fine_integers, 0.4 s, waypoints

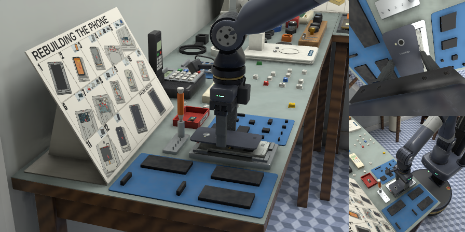R 508 45 51, 0 0 -100, -1 -100 0, 72. Base. Camera 254 1055 537, 32 -86 -39, -94 -34 -2
50805,4490,5099,-31390,95,-54,7173,0,0,0

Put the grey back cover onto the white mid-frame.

49290,3111,3735,-31421,97,9,6592,1,-23,4
